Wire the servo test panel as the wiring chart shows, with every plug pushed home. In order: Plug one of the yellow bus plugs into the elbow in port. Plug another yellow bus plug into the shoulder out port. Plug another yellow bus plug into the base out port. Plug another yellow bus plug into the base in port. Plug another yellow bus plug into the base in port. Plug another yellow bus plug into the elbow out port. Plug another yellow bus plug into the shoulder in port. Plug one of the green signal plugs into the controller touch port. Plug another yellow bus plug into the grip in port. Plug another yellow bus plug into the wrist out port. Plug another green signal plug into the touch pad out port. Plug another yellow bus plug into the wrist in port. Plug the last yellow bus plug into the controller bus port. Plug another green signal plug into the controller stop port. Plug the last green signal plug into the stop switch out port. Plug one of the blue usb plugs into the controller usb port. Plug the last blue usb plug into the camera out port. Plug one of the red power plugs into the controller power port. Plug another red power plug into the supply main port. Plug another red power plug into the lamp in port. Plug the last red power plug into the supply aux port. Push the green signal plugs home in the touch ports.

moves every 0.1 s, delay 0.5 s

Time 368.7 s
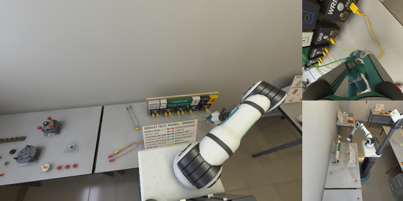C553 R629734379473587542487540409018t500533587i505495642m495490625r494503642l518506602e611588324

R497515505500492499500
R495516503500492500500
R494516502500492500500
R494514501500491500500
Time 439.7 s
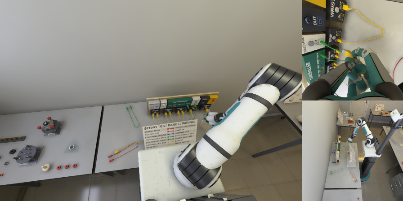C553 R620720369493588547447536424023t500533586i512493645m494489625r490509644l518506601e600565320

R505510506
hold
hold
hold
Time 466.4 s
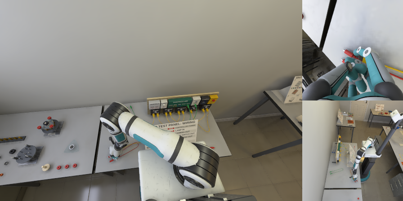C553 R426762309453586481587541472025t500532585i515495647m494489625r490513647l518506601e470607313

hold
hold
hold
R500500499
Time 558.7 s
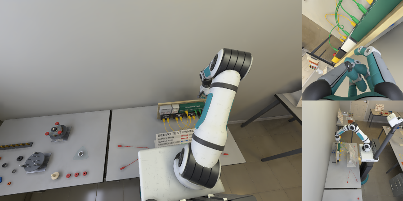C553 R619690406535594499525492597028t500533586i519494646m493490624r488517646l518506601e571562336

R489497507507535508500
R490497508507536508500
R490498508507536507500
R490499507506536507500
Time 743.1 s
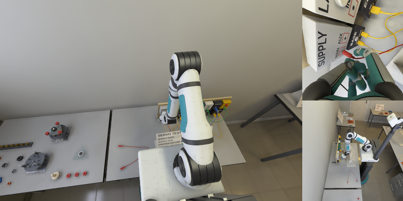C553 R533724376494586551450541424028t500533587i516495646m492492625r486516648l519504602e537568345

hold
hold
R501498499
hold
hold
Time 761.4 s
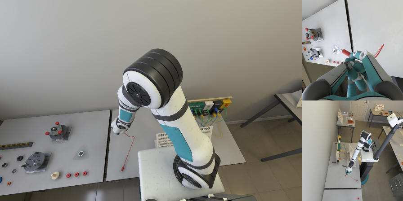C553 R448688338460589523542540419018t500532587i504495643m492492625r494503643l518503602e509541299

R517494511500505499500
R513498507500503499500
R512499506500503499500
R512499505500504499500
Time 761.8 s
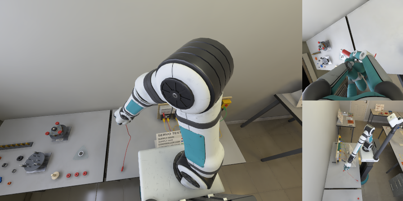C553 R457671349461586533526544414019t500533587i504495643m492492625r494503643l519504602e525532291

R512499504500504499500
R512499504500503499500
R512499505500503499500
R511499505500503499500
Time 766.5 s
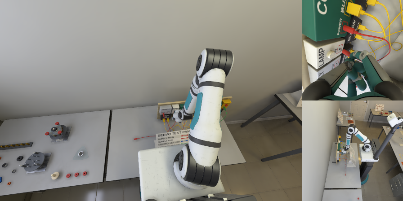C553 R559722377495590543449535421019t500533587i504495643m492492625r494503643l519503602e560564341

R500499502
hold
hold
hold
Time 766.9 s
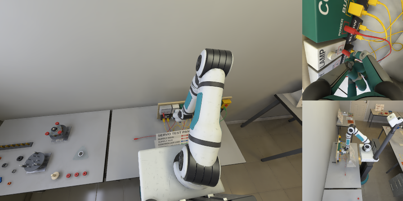C553 R558722378495590542450534421018t500532587i504496643m492492625r494503643l519503602e560564342

hold
hold
hold
hold
R501499501
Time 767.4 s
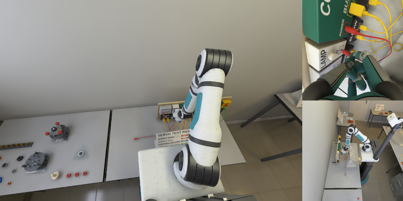C553 R558722379495591542450534421018t500532587i504496643m492492625r494504643l518503602e560564342

hold
hold
R500499502
hold
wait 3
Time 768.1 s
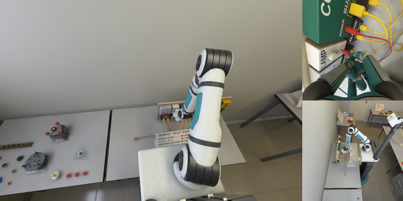C553 R558722379495591542450534420019t500533587i504496643m492492625r494504643l519503602e560564342

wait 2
R500499501
hold
R499499501
R499499502
hold
R500499502
hold
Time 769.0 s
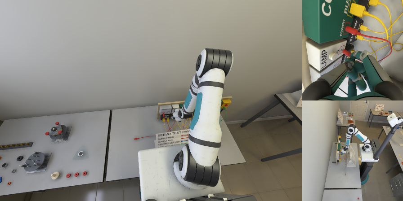C553 R558722379495591542450534420019t500533587i505496643m492492625r494504643l519503602e560564342

hold
hold
hold
R500500502
R500500503
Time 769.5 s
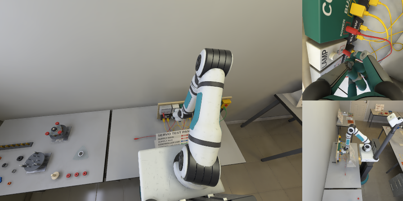C553 R558722379495591542450534421018t500532587i505497643m492492625r494504644l518503602e559564342

R500500503
R500500504
hold
R499500505
hold
R500500504
hold
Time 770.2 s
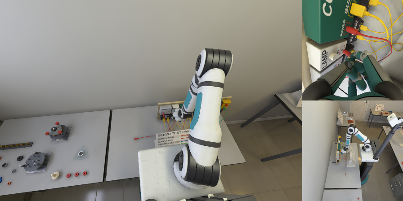C553 R558722379495591542450534421019t500533588i505497643m492492625r495505644l519503602e560564342

hold
hold
R500500503502500500500
R500500503503501500500
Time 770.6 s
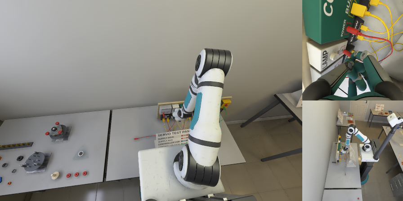C553 R558722380495591542450534421019t500532587i506498643m492492625r495505644l519503602e559564342

R500501502504501500500
R500501502505501500500
R500501502504500501500
R500500503503500501500
hold
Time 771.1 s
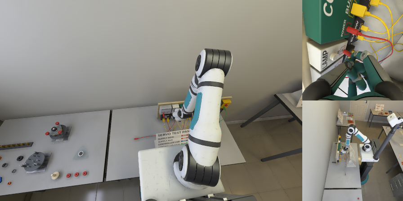C553 R558722380495590543450535421019t500533588i506498643m492492625r495505644l519503602e559564342

R500499504
R500499505
R500499506
hold
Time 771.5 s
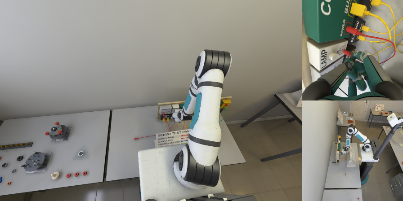C553 R558722380495588548449538423019t500532587i506498643m492492625r495505644l519503602e560566343

hold
hold
hold
hold
hold
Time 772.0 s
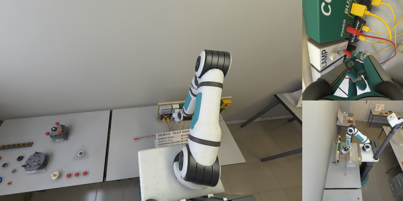C553 R558722380495588548448539424019t500533588i506499644m492492625r495506644l519503602e560566344

R500499505
R500498504
hold
R501498505
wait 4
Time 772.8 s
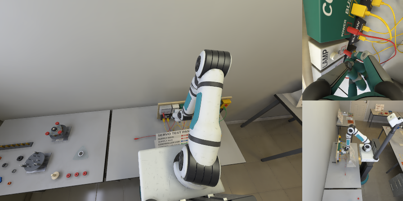C553 R558722380495588548448539424019t500533587i506499644m492492625r496506644l519503602e560566343

hold
hold
R501498505
R501497506
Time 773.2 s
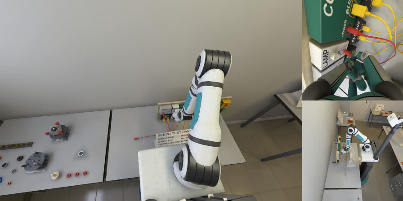C553 R558722380495588548448539424019t500532587i506499644m492492625r496507644l519503602e560565343

R501497507
R500498507
R500498508
R501498508
R501498508
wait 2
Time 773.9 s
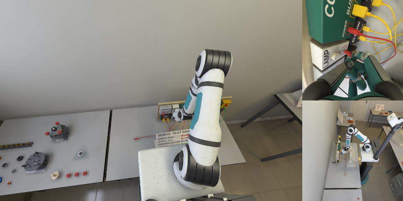C553 R558721380495588548448538423019t500532587i507500644m492492625r496507644l518503602e560565343

hold
hold
R500499507
R499499508
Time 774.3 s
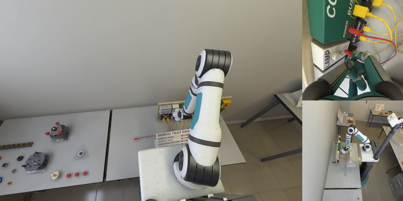C553 R558721381495588547448538423020t500532587i508501644m492492625r497508644l519503602e560565343

hold
R499499509
hold
R500499509
R500499509
hold
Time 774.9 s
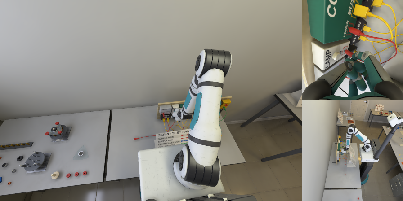C553 R558721381495588547448538424020t500532587i508501644m492492625r497509644l519503602e560565343

hold
hold
hold
R499500506
R499501506
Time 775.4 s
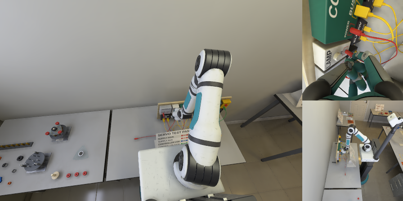C553 R558721382495588548448539424020t500533587i508501644m492492625r497508644l519503602e559565343

R500501503
R500501500
R501502499
R501501498
R500500498
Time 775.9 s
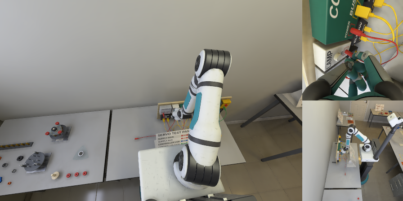C553 R558721382495588548448539424019t500532587i508501644m492492625r497508644l519503602e559565343

hold
hold
hold
hold
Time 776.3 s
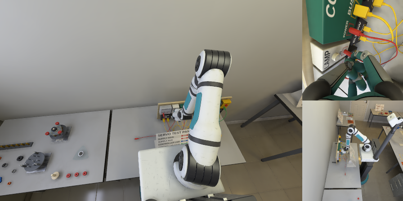C553 R558722381495587548448539424019t500533587i506498643m492492625r495505644l519503602e560565343

Ri499501497r501500497
Ri510497501r494508501
hold
Ri510497500r494508500
Ri511497502r494509502
Ri507499502r497506502
Ri504500503r499504503
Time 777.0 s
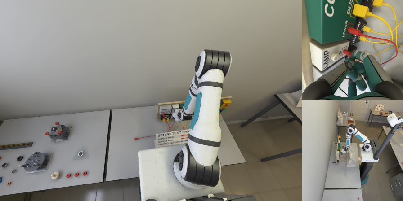C553 R558722380495587549448539424019t500532587i505497643m492492625r494504643l519503602e560566343

Rr501501502
hold
Ri499500501
hold
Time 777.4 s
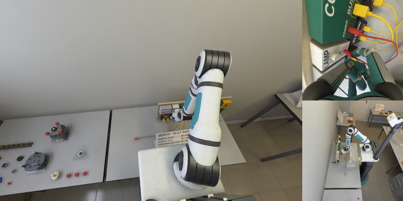C553 R558722380495587549448539424026t500533588i516494643m492492625r488513643l519503602e560566343

hold
R501490497
R499480494500499500500
R488474488499495500500
R475476481498490501500
R462490477496483501500
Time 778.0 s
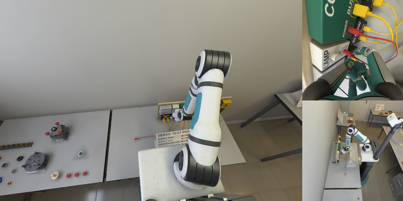C553 R558722380495587549448539424028t500533587i520493647m492492625r488517646l519503602e560566343

R454505476494478501500
R453514474493475501500
R455517473494474500500
R455518479496472500500
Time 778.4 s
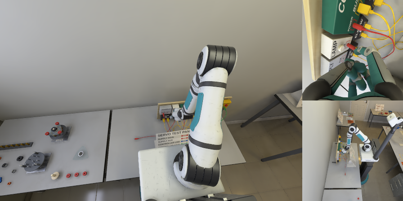C553 R554714377492588547452539421028t500532587i519493647m492492625r488517646l518503602e558559338

R453519485498470500500
R454521488499469501500
R455523488500468502500
R457523485502468503500
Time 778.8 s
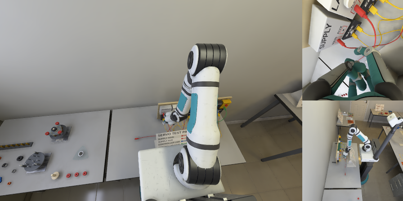C553 R535716366478591535481531407028t500532587i519493647m492492625r488517646l519503602e550557337

R458522482502468504500
R458523479502469505500
R459524478503471506500
R463527482503474507500
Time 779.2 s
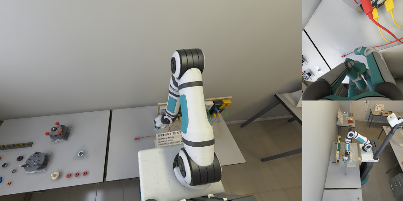C553 R514725359467592519524528407028t500533588i519493647m492492625r488517646l519503602e537564342

R470529487503477506500
R481528492502484504500
R490523496501491502500
R497513498501496501500
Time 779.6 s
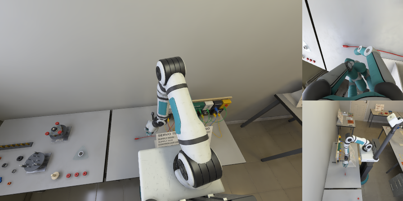C553 R495735350456590504562533429028t500532587i519493647m492492625r488517646l519503602e525575347

R500504499
hold
hold
hold
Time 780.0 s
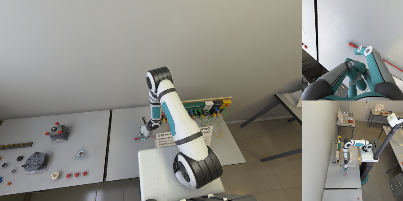C553 R483747345451587493577539450028t500533587i519493647m492492625r488517646l519503602e515590349

R495505500500499500500
R489513499
R488520498500499501500
R489523499500499501500
R494520499
